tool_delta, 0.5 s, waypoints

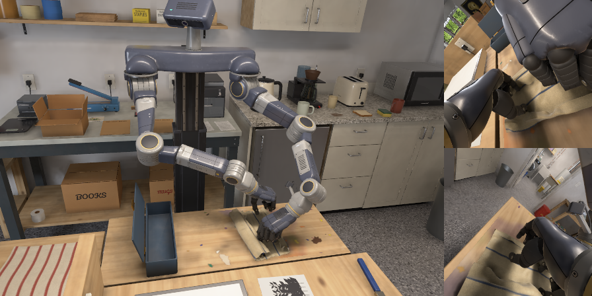R 196 732 974, 11 99 3, 96 -12 27, 24, tips 15 20 124, 15 74 125, 6 44 73, -10 40 66, -22 39 59. L 197 760 843, -8 100 -2, 96 9 27, 21, tips 15 -21 124, 15 -72 126, 7 -43 74, -10 -40 66, -21 -39 59. Base. Camera 777, 2 44 90, 100 -5 0

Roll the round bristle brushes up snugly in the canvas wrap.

R500515491483500500489t501511499i501491499m500500500r500500500l500500500 L500500501500500500502t499503500i500500500m500500500r500501500l500500500 B500500500
